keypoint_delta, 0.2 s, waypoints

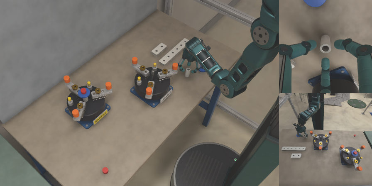R 276 1158 1046, 0 100 0, -21 0 -98, 42, tips 0 -29 152, 25 14 152, -26 15 153. Camera 1221, 1 80 60, 100 -1 0

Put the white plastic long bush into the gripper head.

R500512500501499504499499496t500500500i501500500m500500500
